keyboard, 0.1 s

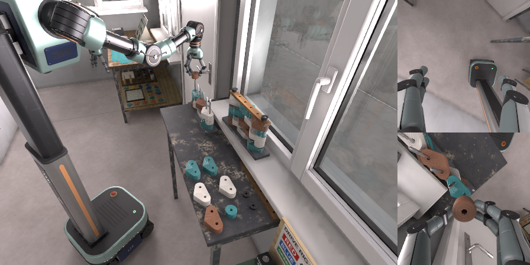R -20 559 1236, 0 100 1, -92 0 38, 36, tips 0 -26 145, 12 27 147, -12 26 146. L -621 605 1413, 0 100 0, 78 0 -62, 126, tips 0 75 145, 12 -74 147, -12 -74 147. Base. Camera 782, 0 62 78, 100 0 0

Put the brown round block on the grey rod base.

R> f3 x15
